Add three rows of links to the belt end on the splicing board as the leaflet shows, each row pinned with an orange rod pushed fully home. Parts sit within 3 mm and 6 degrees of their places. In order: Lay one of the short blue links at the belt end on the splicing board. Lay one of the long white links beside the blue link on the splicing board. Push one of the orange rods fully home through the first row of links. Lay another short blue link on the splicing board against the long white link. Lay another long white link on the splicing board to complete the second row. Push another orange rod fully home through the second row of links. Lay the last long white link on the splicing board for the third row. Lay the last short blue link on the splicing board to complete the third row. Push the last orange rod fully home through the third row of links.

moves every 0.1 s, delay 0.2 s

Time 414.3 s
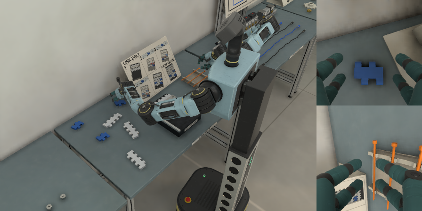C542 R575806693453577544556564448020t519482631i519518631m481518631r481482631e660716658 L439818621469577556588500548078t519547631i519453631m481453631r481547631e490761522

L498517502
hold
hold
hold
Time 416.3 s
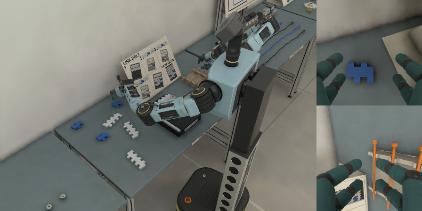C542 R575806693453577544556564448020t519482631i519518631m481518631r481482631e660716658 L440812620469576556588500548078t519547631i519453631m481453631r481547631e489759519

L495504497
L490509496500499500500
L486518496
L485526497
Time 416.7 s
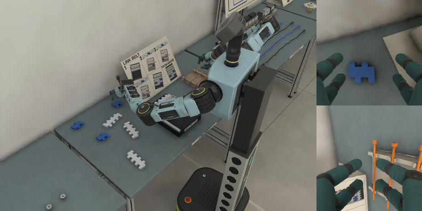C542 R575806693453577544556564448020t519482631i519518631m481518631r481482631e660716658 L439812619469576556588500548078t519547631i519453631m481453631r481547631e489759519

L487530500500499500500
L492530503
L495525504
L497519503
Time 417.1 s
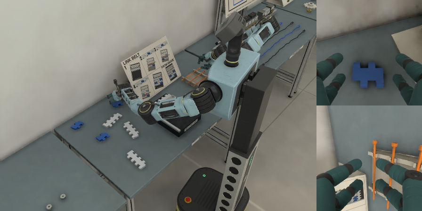C542 R575806693453577544556564448020t519482631i519518631m481518631r481482631e660716658 L435820619469577556587500549078t519547631i519453631m481453631r481547631e490761523

L499512501
hold
hold
hold
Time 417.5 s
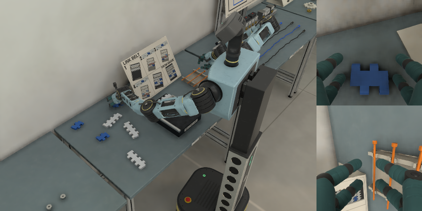C542 R575806693453577544556564448020t519482631i519518631m481518631r481482631e660716658 L434827621468577556587500549078t519547631i519453631m481453631r481547631e493763529

hold
Lt500495500i500505500m500505500r500495500
Lt500489500i500511500m500511500r500489500
Lt500489500i500511500r500488500
Lt500489500i500511500m500511500r500489500
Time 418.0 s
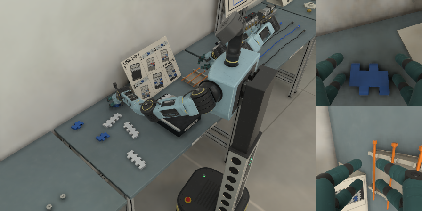C542 R575806693453577544556564448020t519482631i519518631m481518631r481482631e660716658 L434827621468577556587500549074t519545631i519455631m481454631r481545631e493763529

Lt500495500i500505500m500510500r500495500
Lt500495500i500505500m500499500r500501500
Lt500499500i500501500m500501500r500498500
Lt500493498i500512498m500512498r500487498
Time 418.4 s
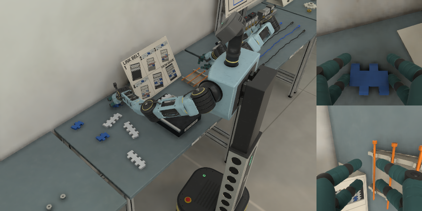C542 R575806693453577544556564448020t519482631i519518631m481518631r481482631e660716658 L434827621468577556587500549051t519533631i519466631m481462632r481538631e493763529

Lt500484496i500525493m500527494r500472494
Lt500475492i500537486m500541487r500459487
Lt500482494i500528489m500538488r500461488
Lt500512503i500483504m500508500r500493500
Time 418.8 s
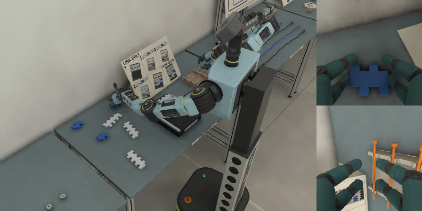C542 R575806693453577544556564448020t519482631i519518631m481518631r481482631e660716658 L434827621468577556587500549025t519522629i519481629m481463631r481537631e493763529

Li500473509m500509500r500492500
Lm500510500r500490500
Lm500512499r500488499
Lm500514499r500487499
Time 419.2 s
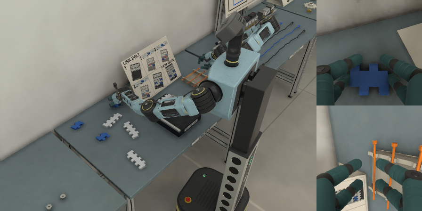C542 R575806693453577544556564448020t519482631i519518631m481518631r481482631e660716658 L434827621468577556587500549032t519526630i519478630m481463632r481537631e493763529

L500498499m500515498r500485498
L500493498m500517498r500484498
L501487497m500518497r500483498
L503478494m500519497r500481497e491492485
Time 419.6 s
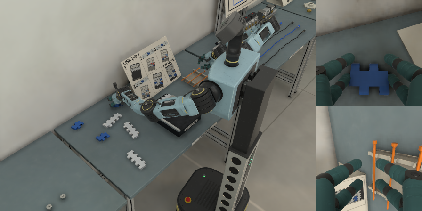C542 R575806693453577544556564448020t519482631i519518631m481518631r481482631e660716658 L434827620468577556587500549043t519529631i519470631m481463632r481537632e493763529

L505474492m500520497r500480497
L505475491m500521496r500479497
L504481492m500522496r500477496
L502488495m500524495r500476496
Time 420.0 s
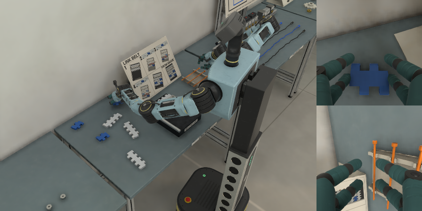C542 R575806693453577544556564448020t519482631i519518631m481518631r481482631e660716658 L434821619468577556587500550043t519529631i519470631m481463632r481537632e491761525

Lm500525495r500475495
Lm500526494r500474495
Lm500527494r500473494
Lm500528493r500472494
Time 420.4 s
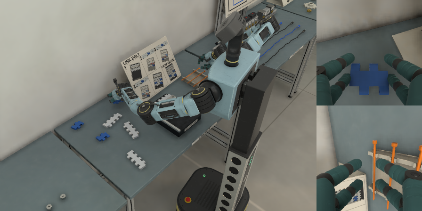C542 R575806693453577544556564448020t519482631i519518631m481518631r481482631e660716658 L435817618468577556587500550043t519529631i519470631m481463632r481537632e490760522

Lm500529493r500471493
Lm500530492r500470492
L501499499m500531492r500468492e505509502
Lm500532491e510518504
Lm500533491r500466491e516525506
Lm500534490r500465490e520528509
Lm500535490r500464490e522527512
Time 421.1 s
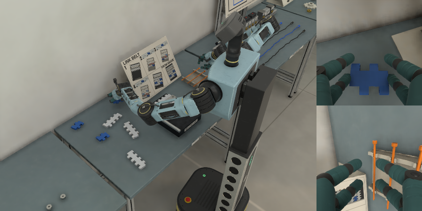C542 R575806693453577544556564448020t519482631i519518631m481518631r481482631e660716658 L435817618468577556587500549043t519529631i519470631m481464632r481536632e491762522

Lm500536489r500463489e524526515
Lm500537488r500462488e525524517
Lm500538488e526521520
Lm500539487r500461487e526518522
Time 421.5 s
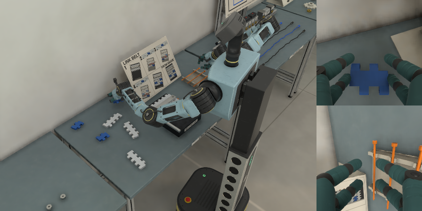C542 R575806693453577544556564448020t519482631i519518631m481518631r481482631e660716658 L435816618469577556587500549043t519529631i519470631m481464632r481536632e497770525

Lm500540486r500460486
Lm500541486r500459486
Lm500542485r500458485
Lr500457485
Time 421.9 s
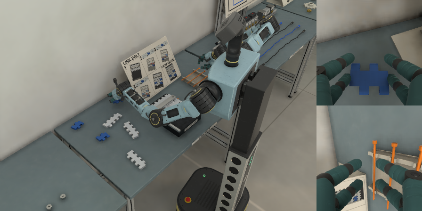C542 R575806693453577544556564448020t519482631i519518631m481518631r481482631e660716658 L435817618469577556587500549043t519529631i519470631m481464632r481536632e504776531

Lm500543484r500457484
Lm500544484r500456484
hold
L500498499
L500492498
L500484498
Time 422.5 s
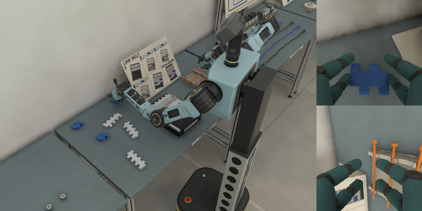C542 R575806693453577544556564448020t519482631i519518631m481518631r481482631e660716658 L435817618468577556587500549043t519529631i519470631m481464632r481536632e505777531

L501472498
L501464499
L501462499
L500465499
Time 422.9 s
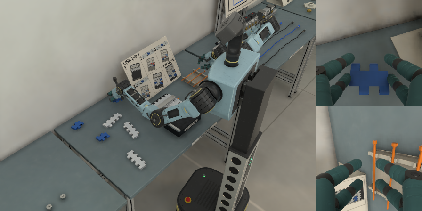C542 R575806693453577544556564448020t519482631i519518631m481518631r481482631e660716658 L435813618468577556587500549043t519529631i519470631m481464632r481536632e505776531

L500473498
L500481498
L500489498
hold
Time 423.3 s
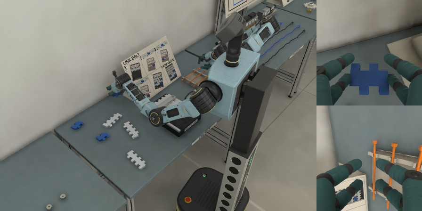C542 R575806693453577544556564448020t519482631i519518631m481518631r481482631e660716658 L435802618468577556587500549043t519529631i519470631m481464632r481536632e503775531

hold
hold
hold
B498500500
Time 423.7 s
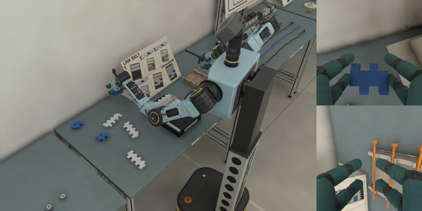C542 R575806693453577544556564448020t519482631i519518631m481518631r481482631e660716658 L435799618468577556587500549043t519529631i519470631m481464632r481536632e503774531

B490497500
B477494500
B463490501
L506495497 B452487501
B445484500
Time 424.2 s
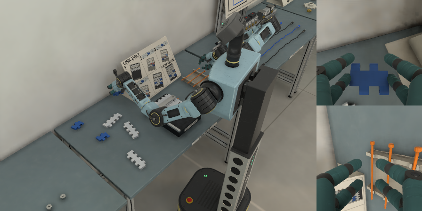C542 R578807692454577544557564447020t519482631i519518631m481518631r481482631e665716656 L438800617469577556587500549043t519529631i519470631m481464632r481536632e507774530

B442484500
B443485501
B448486501
B458488500
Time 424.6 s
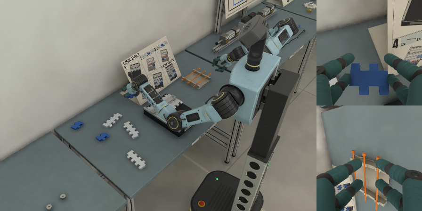C542 R602806685453577544556564448020t519482631i519518631m481518631r481482631e686716649 L462799609468576556587500550043t519529631i519470631m481464632r481536632e529774523

B471492500
B485496500
hold
hold
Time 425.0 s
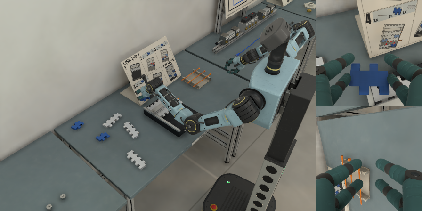C542 R620806679453577544556564448020t519482631i519518631m481518631r481482631e703716644 L480799603468576556587500550043t519529631i519470631m481464632r481536632e547774517

hold
hold
hold
hold
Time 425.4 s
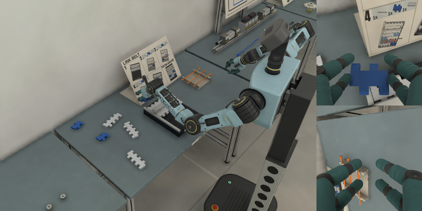C542 R619807679454577544557564448020t519482631i519518631m481518631r481482631e705716643 L479800603468577556587500550043t519529631i519470631m481464632r481536632e548774517

hold
L499500499
hold
hold
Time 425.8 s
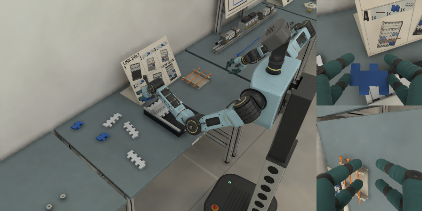C542 R620806679453577544556564448020t519482631i519518631m481518631r481482631e705716643 L480799603468577556587500550043t519529631i519470631m481464632r481536632e548774516

hold
L510497498500499500500
L521496497500497500500
L540494496500495500500
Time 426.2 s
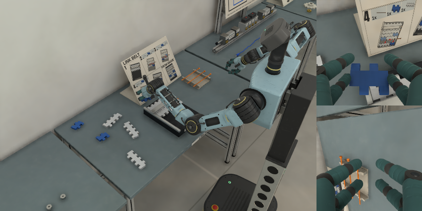C542 R620806679453577544556564448020t519482631i519518631m481518631r481482631e705716643 L480799603468577556587500550043t519529631i519470631m481464632r481536632e548774516

L556493495500492500500
L568494494500491500500
L574496493500490500500
L576498493500490499500
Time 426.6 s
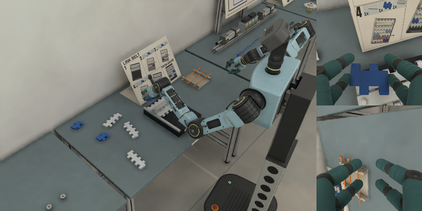C542 R620806679453577544556564448020t519482631i519518631m481518631r481482631e705716643 L489798602465577554584500554043t519529631i519470631m481464632r481536632e552780514

L577501493500489499500e537523491
L576508494500489499500
L574515494500490499500
L566522495500491499500
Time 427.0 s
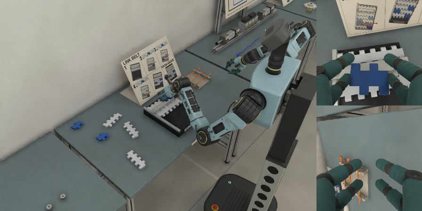C542 R620806679453577544556564448020t519482631i519518631m481518631r481482631e705716643 L513797600459576550578501563043t519529631i519470631m481464632r481536632e564789510

L555527495500493500500
L538533498500494500500
L522535501e516506492
L509532504e507503495
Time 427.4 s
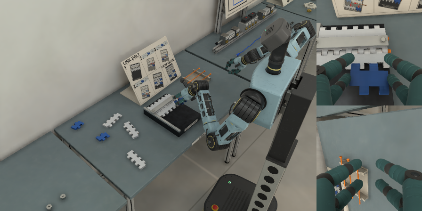C542 R620806679453577544556564448020t519482631i519518631m481518631r481482631e705716643 L534803599454576546571500570043t519529631i519470631m481464632r481536632e576794507

L501526503
L499516502
hold
hold
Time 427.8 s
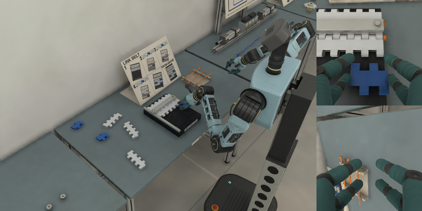C542 R620806679453577544556564448020t519482631i519518631m481518631r481482631e705716643 L539813600453576544569501573043t519529631i519470631m481464632r481536632e580796505

hold
hold
L497501501
L494502503
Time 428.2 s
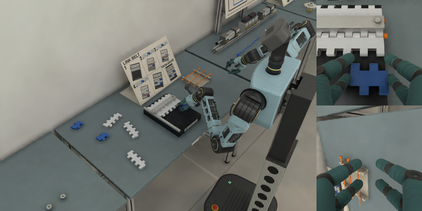C542 R620806679453577544556564448020t519482631i519518631m481518631r481482631e705716643 L538816600453577544569501572043t519529631i519470631m481464632r481536632e580796504

L492502504500499500500
L492502504
L493501504
L494500504
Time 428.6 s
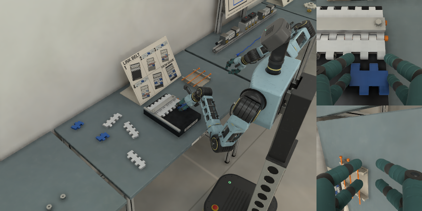C542 R620806679453577544556564448020t519482631i519518631m481518631r481482631e705716643 L537816602453577544569501573043t519529631i519470631m481464632r481536632e580795505

hold
hold
hold
hold
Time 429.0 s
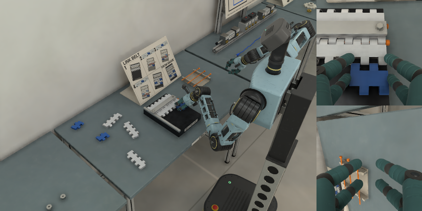C542 R620806679453577544556564448020t519482631i519518631m481518631r481482631e705716643 L535817603453577543568501573043t519529631i519470631m481464632r481536632e579795507

L499500500
L497500502
L496500504
L495499504
hold
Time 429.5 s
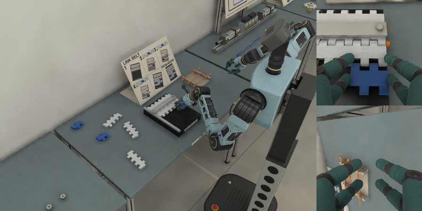C542 R620806679453577544556564448020t519482631i519518631m481518631r481482631e705716643 L534817604453577544568501573043t519529631i519470631m481464632r481536632e579795508

hold
hold
hold
Lt500509500i500492500m500538487r500462487
Lt500520500i500480500m500527494r500473494
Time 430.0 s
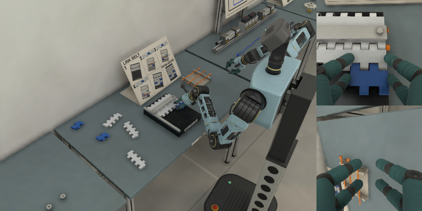C542 R620806679453577544556564448020t519482631i519518631m481518631r481482631e705716643 L533817605453577544568501573043t519529631i519470631m481464632r481536632e578794509

Lt500522500i500478500m500522497r500478497
Lt500515500m500519498r500481498
Lm500517499r500483499
Lm500514500r500486500
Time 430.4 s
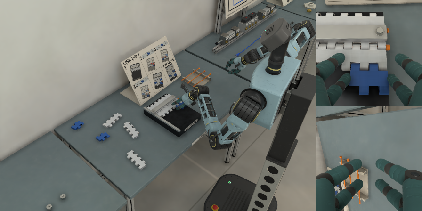C542 R620806679453577544556564448020t519482631i519518631m481518631r481482631e705716643 L533817605453577544568501573080t519549631i519453632m481463632r481537632e578794509

Lm500511500r500489500
Lm500508500r500492500
Lm500505500r500495500
Lm500502500r500498500
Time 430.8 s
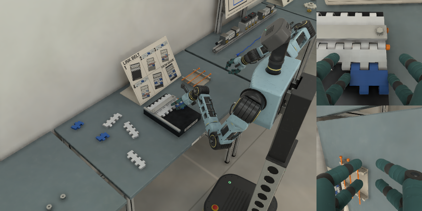C542 R620806679453577544556564448020t519482631i519518631m481518631r481482631e705716643 L533817605453577544568501573088t519552631i519448631m481462633r481538633e578794509

L500500499m500499500r500501500
Lm500497500r500504500
Lm500494499r500506499
Lm500492499r500508499
Lm500489498r500511498
Lm500491499r500509499
L500498498m500493499r500507499
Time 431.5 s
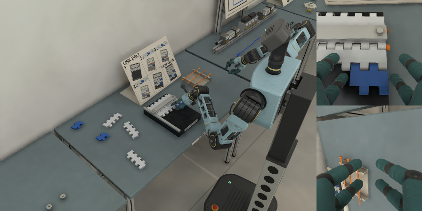C542 R620806679453577544556564448020t519482631i519518631m481518631r481482631e705716643 L533817605453577544568501573088t519552631i519448631m481456632r481544632e578794509

L501493498
L502487497
L502484497
L502484497
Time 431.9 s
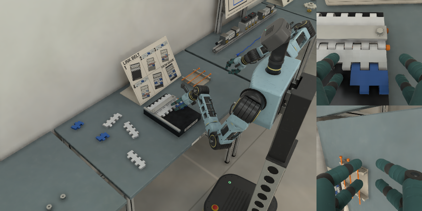C542 R620806679453577544556564448020t519482631i519518631m481518631r481482631e705716643 L533816605453577543568501573088t519552631i519448631m481448631r481552631e578794509

hold
L501494498
hold
hold
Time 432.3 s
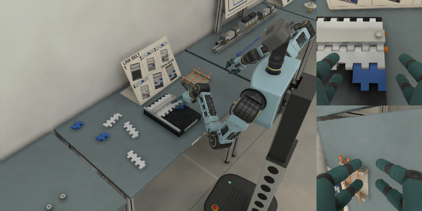C542 R620806679453577544556564448020t519482631i519518631m481518631r481482631e705716643 L534811604453577544568501573088t519552631i519448631m481448631r481552631e578794510

L501499499
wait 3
L496497492501498499500t500512500i500488500m500488500r500512500
L490494484501494498500t500514500i500486500m500486500r500514500e497500495
L482490471500488496500e496501492
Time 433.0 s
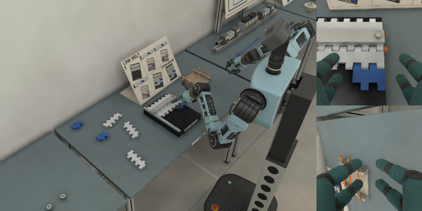C542 R620806679453577544556564448020t519482631i519518631m481518631r481482631e705716643 L534811604453577543568501573088t519552631i519448631m481448631r481552631e578794510

L475487461500483495500e496501492
L470487454500479494500e497501492
L467487449500477493500e497501492
L465488447499476493500e497500493
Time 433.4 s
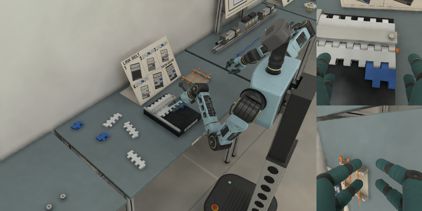C542 R620806679453577544556564448020t519482631i519518631m481518631r481482631e705716643 L529809597451578539561498579112t519566631i519434631m481434631r481566631e577794508

L465490445499476493500e496499494
L465492445499475493500e495499495
L465494445499475492500e493499496
L464495445500475492500e491498497
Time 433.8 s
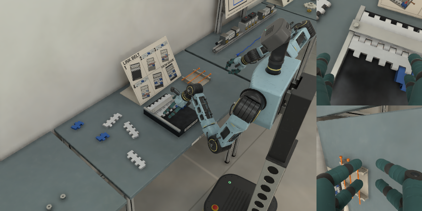C542 R620806679453577544556564448020t519482631i519518631m481518631r481482631e705716643 L519805581449582527539494592112t519566631i519434631m481434631r481566631e576795505

L464497445499475492500e489497498
L464498445499475493500e488496498
L464499445499475493500e486495499
L464500445499475493500e485494499
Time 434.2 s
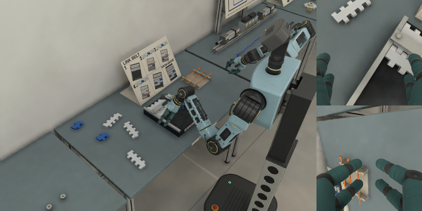C542 R620806679453577544556564448020t519482631i519518631m481518631r481482631e705716643 L508804564451586514513491599112t519566631i519434631m481434631r481566631e574794503

L464501445499475493500e483493499
L464504445499475493500e481493498
L464505445500475493500e480492498
L464508445500475493500e479491497
